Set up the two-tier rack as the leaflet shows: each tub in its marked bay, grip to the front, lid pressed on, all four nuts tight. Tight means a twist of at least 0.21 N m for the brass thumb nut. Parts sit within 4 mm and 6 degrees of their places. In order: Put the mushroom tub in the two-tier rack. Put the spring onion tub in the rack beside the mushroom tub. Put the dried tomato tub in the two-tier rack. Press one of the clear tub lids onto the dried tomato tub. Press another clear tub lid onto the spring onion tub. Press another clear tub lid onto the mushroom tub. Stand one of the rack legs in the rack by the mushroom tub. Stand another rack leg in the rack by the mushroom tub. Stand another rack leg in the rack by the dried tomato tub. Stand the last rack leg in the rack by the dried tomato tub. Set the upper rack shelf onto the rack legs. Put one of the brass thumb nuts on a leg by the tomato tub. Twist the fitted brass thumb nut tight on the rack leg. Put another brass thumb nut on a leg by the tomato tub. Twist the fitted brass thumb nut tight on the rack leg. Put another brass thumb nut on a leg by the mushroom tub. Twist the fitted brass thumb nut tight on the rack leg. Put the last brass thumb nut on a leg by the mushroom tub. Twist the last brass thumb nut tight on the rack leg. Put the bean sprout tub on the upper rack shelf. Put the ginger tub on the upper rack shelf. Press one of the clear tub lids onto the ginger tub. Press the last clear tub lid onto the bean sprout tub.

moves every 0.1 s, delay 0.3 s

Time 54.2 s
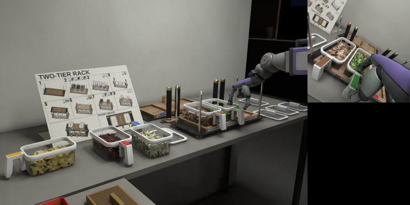C516 R591585563486599492444499583067t515507621i524589623m507589623r492531576l482532568e627533524

R459468477501499499500
R459471473501500499500
R460476469501500499500
R460481465501499499500
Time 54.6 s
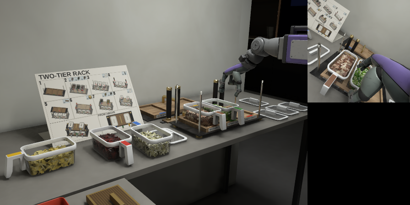C516 R576570557488599493443499582067t515507621i524589623m507589623r491531578l481532570e615521518

R460487462
R460492462501499499500
R459496462
R457499463
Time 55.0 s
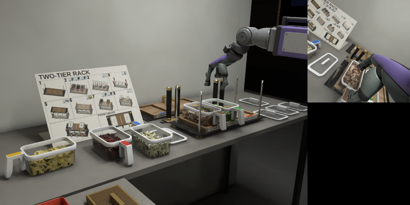C516 R559563543490599495443499582067t515507621i524589623m507589623r491531578l481532570e600515506

R456501465500500499500
R454503467501499499500
R455507468501499499500
R456511468
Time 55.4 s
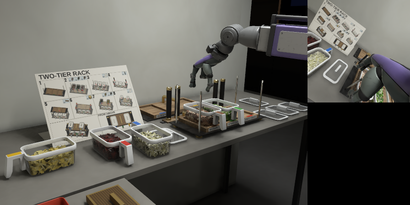C516 R541562528492600496443499582067t515507621i524589623m507589623r491531578l481532570e584514494

R456514469500500499500
R457517470501499499500
R458520470501499499500
R458522470
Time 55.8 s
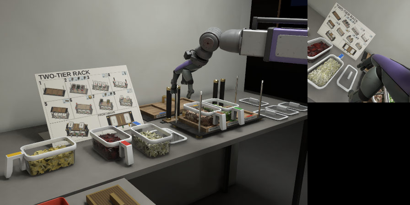C516 R521567515495600497442499582067t515507621i524589623m507589623r491531578l481532570e566517485

R458523470501500499500
R459522470501499499500
R459523470
R458523470500499499500
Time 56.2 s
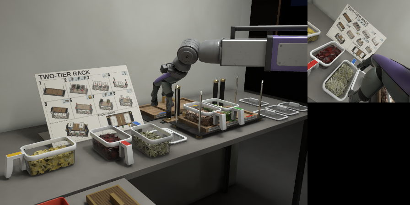C516 R503576502497600499442499581067t515507621i524589623m507589623r491531578l481532570e548525475

R459523471501500499500
R463519474
R470516478501499500500
R480511485
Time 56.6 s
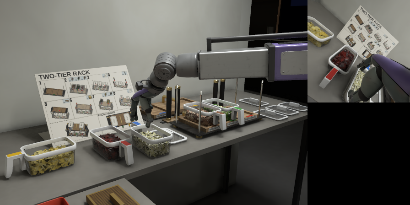C516 R485586490499600500441500581067t515507621i524589623m507589623r491531578l481532570e530533465

R491505493
R499500499
hold
hold
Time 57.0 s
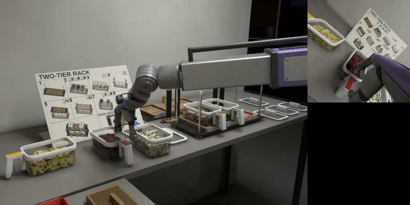C516 R476592484500600501441499580067t515507621i524589623m507589623r491531578l481532570e520538459

R503505499
R504512497
R504516497499501500500
R503517499m500499500
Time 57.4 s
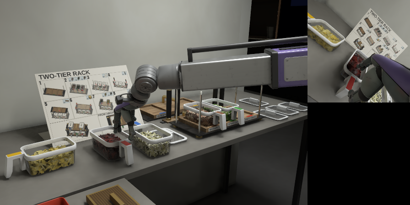C516 R476592483499600501441499580067t515507621i524589623m507589623r491531578l481532570e521539459

R501516500t500503501i500497500m500495500
R501514500
R501507500i500496500m500495500
Rt500503500i500496500m500495500
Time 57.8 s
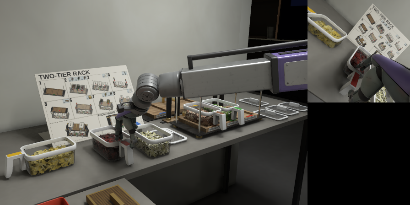C516 R477599483499600500441500581067t515507621i524589623m507589623r491531578l481532570e521543458

Ri500495500m500495500
Rt500503500i500495500m500494500
Rt500503500i500495500m500499500
R501499500t500503500i500495500
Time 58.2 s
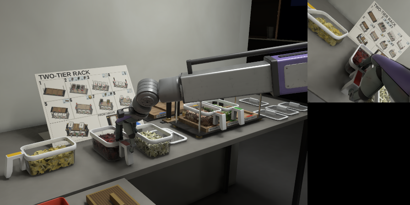C516 R477602483499600500441500581057t515511622i524583623m507582623r491531578l481532570e521547459

Rt500500499i500499500m500498499
Rt501515498i499493500m500490498r500499498l501500499
Rt502529493i499485499m499483496r500499496l502499496
Rt504539488i498479497m499479494
Rr500499496l502499496
Rt504538487i498478496m499478493r500499496l502500496
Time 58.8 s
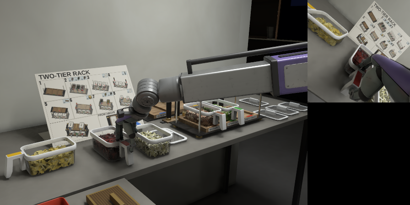C516 R477602483499600500441500581051t515513622i524580623m507580623r492531578l482532570e521547459

Rr500499496l501500496
Rr500499496l501499496
Rr500499496l500499496
Rr500499496
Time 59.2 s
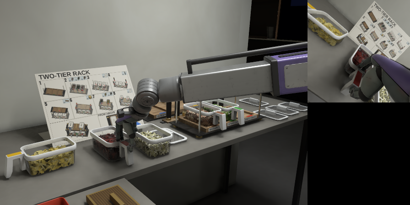C516 R477602483500600500441500581049t515515622i524579623m506579623r492530573l484531564e521547459

R501500500501500500500r500499496l500500498
R500500501r500499496l500501498
hold
hold
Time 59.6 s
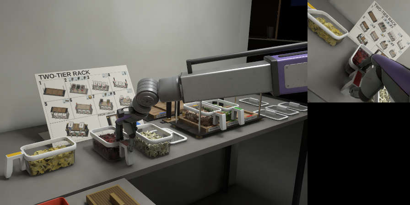C516 R477602483500600500441500581049t515515622i524579623m506579623r492528568l483530559e521547459

Rr500500497
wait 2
R501490500
R501477500
R501462500
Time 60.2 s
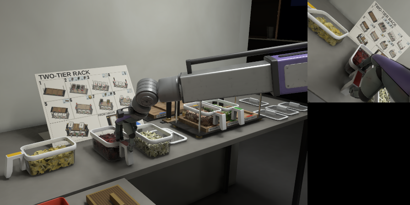C516 R477602483500600500441500581049t515515622i524579623m506579623r492528565l483531557e521547459

R501451500
R501444500
R501441500
R502441501
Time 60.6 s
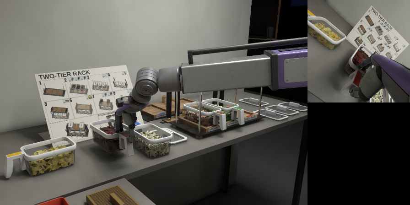C516 R477588483500600499441501581049t515515622i524579623m506579623r492528565l483531557e521535459

R504442503
R513446509t503538487r500501498l501500500
R523452516
R534465524500501500500
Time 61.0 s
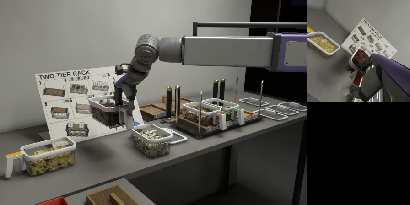C516 R477567483500600499441501581049t515515622i524579623m506579623r492528565l483531557e522520459

R541478529
R546489532
R547496532
R548498533
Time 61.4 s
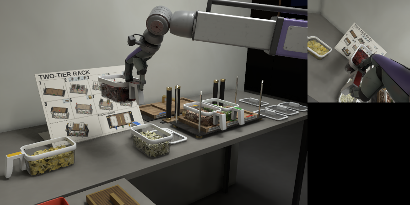C516 R490550492500600499442501581049t514515622i524579623m506579623r492528564l483531556e534502466

R547498533
R547498533
R547499533
R548499533501501500500
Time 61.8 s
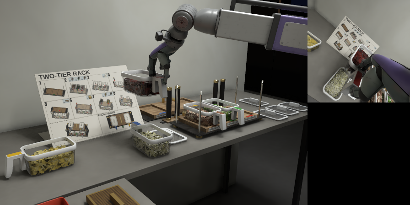C516 R510549505500600499442501581049t514515622i524579623m506579623r492528564l483531556e553502477

R548498533
R547498533
R547498533
R548498533
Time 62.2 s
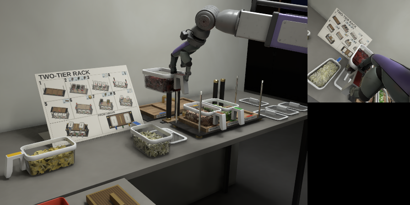C516 R530549519500600499442501582049t514515622i524579623m506579623r492528564l483531556e571502487

R548498533
R547498533
R546498533
R545498534501501500500
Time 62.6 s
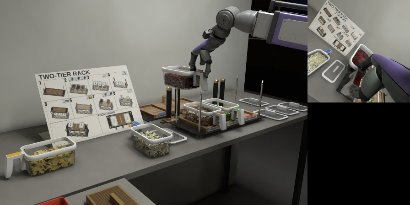C516 R549549533500600499442501582049t514515622i524579623m506579623r492528564l483531556e588503498

R544498536
R545498536
R547499535
R548499532
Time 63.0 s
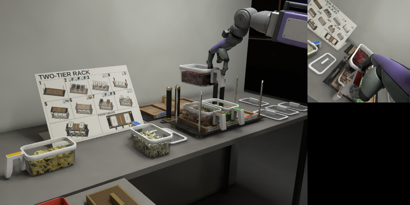C516 R568549547500600499443501582049t514515622i524579623m506579623r492528564l483531556e603503509

R549498530
R550498529
R550499528
R549503529501501500500
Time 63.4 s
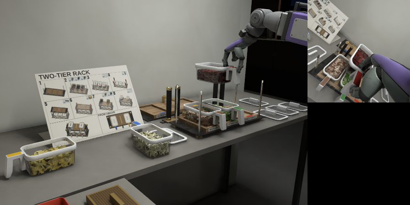C516 R588549561500600499443501582049t514515622i524579623m506579623r492528564l483531556e619503520

R546508530
R539521527
R532535521
R521546513
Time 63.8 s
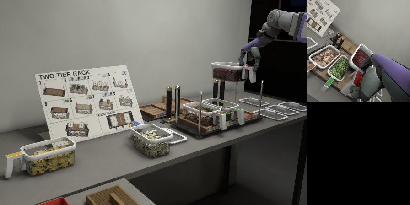C516 R608551573500600499443501582049t514515622i524579623m506579623r492528564l483531556e635504530

R511552506
R503553501
R501550499
R500540498
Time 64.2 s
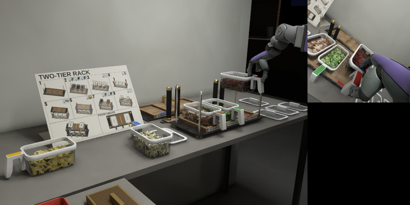C516 R617569580500600498443501582049t514515622i524579623m506579623r492528564l483531556e642519535

R500530498
R500516498
hold
hold
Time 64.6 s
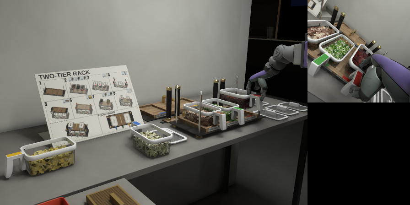C516 R618587580501600499443501582049t514515622i524579623m506579623r492528564l483531556e642534536

R500497500501501501500
hold
R501498499502500501500
R501498499
hold
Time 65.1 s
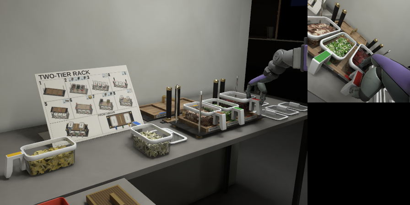C516 R617589580500600499444501583049t514515622i524579623m506579623r492528564l483531556e642535535

R501501500
R500505500501500501500
R500508499501500502500
R500509499
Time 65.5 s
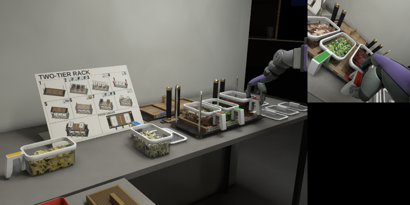C516 R617589580500600500444500583049t514515622i524579623m506579623r492528564l483531556e642535535

R501509499500500500500t501520496i499489499m500489498r500500499
R501507500t501500500i500501500m499500500r500500499
R501504500t500499500m500501500r499500500
R501501499r499500500
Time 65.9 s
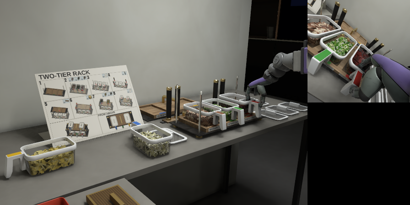C516 R617593580499600500444500583049t514515622i524579623m506579623r492528564l483531556e642539535

Rt500500499i500501500m500501500r500500499
Rt500499500r500500499
Rt500495500i500505500m500504500r500500501l500500501
Rt501492500i500508500m500509500r500501506l499500505
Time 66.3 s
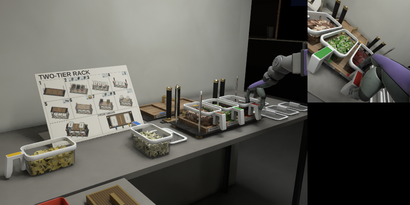C516 R617595580500600500444500583054t514513622i524581623m506582623r492528565l483531556e642540535

Rt501494500
Rt501498500i500503500m500504500r500500506l500501509
Rm500499500r499502508l500501507
Ri500499500l500502507
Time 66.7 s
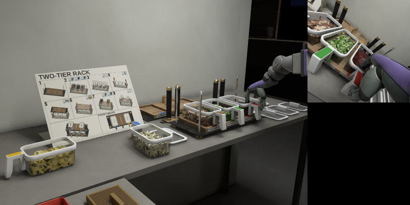C516 R617595580500600500444500583065t515507622i524587623m506587623r492529568l483531559e642540535

Rt500501500r499501503l500500502
Rr500501502l500501502
R501499499r500501501l500500502
hold
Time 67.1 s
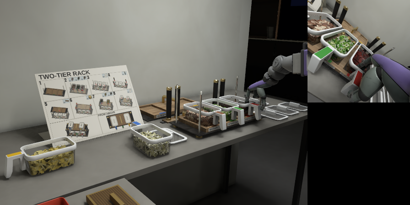C516 R617595580500600500444500583067t515506622i524588623m506588623r492530576l482532567e642540535

hold
Rl500500502
hold
R501498499
R501489499
R501478500500501500500t500502500i500497500m501498500
R501467500500504500500t500505500i500494500m501495500
R501460500500508500500t500509500i500491500m500492500
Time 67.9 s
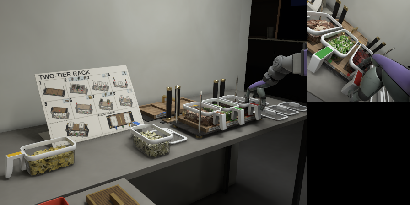C516 R617594580500600500444500583066t515507622i524588623m506588623r491532578l482532570e642539535

R501454500500513500500t500511500i500490500m500490500
R502452501501516500500i500489500m500489500
R506456505501518500500t500506500i500495500m500494500
R511462509500519500500t500504500i500495500m500494500
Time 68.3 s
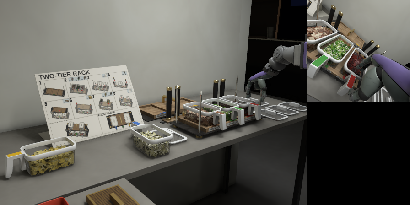C516 R617580580500600500451500587054t515513622i524581623m506582623r491532578l482532570e640526533

R516468514500519500500t500505500
R520475518500518500500t500498499i500497500m500496499
R526483523500518500500t501513496i499490499m500490497r500499496l501500498
R530489527500518500500t500502500i500499500m500500499r500499500l500501501
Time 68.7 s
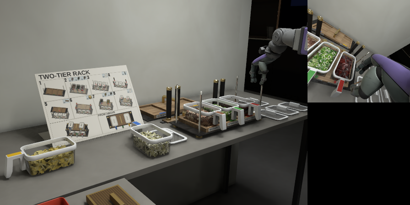C516 R620563582499600500475500597037t515521622i524573623m506573623r491532578l482532570e638513533

R534495531500518499500t500509498i500497499m500497499r500499499l500500499
R536500533501518499500t499496501i501505500m500505501r500500501l500501502
R536507533501519499500t499497501m500503501
R535512531500519499500
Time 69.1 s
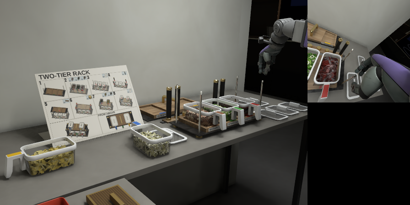C516 R631556592499600500501500600025t516527621i523567623m506567622r492531577l482532569e642509542

R532518529500518499500
R530523527501518500500
R527529525501518500500
R526534523500518499500
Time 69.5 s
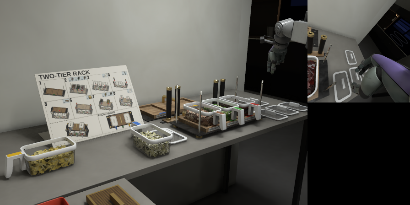C516 R646560606500600500527500596032t515524622i524571622m506571623r492531578l482533570e647512555

R524538521500519499500
R523540520500519499500
R523541520501518499500
R523542520501518500500
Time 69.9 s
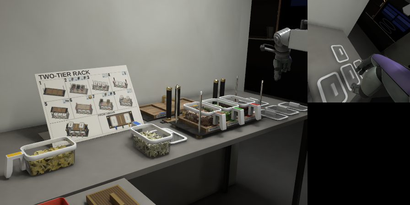C516 R657572616500600500552500586032t515524622i524571623m506571623r492531578l482533570e649523567

R522542519500518500500
R521540519500517499500
R518533516500515499500
R515524512500511500500
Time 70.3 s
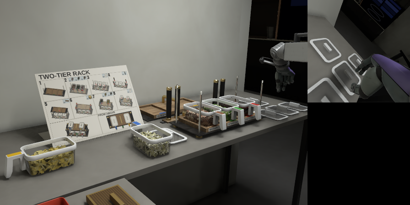C516 R666590625500600501573500569032t515524622i524571623m506571623r492531578l482533570e652538579

R509513506500506500500
hold
R500499499
hold
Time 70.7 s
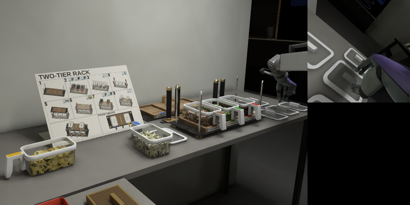C516 R673603631500600500584500554032t515524622i524571623m506571623r492531578l482533570e654548589

hold
R500505500
R499511501
R499514501
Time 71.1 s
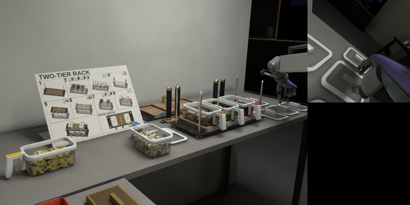C516 R673603631500600500585500553032t515524622i524571623m506571623r492531578l482533570e654548589

R500514500t500503500i500501500m500499500
R501513500t500506500i500498500m500495500
R501511499
R501507499t500505500m500495500
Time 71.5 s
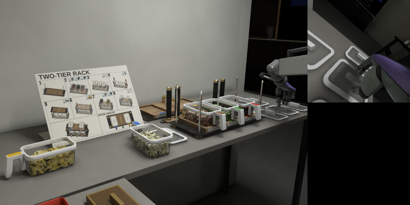C516 R673609632500600500585500553032t515524622i524571623m506571623r492531578l482533570e653553589

Rt500504500i500498500m500495500
Rt500504500m500495500
Rt500504500i500498500m500495500
Rt500504500i500498500m500495500
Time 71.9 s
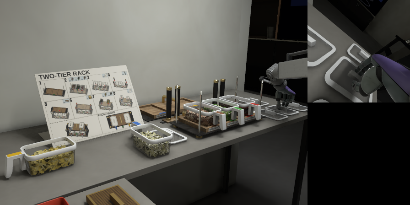C516 R673612632500600500585500553022t515530622i524569622m506566623r492531578l482533570e653556589

R500499499t500504500m500495500
Rt500499500i500498501m500500499
Ri500498500m500501499
Ri500496500
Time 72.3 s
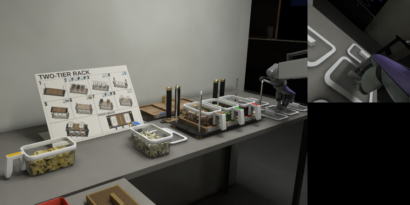C516 R673612632500600500585500553014t515534622i524567623m507561623r492531578l482533570e653556589

Ri500494499
hold
hold
Ri500498500
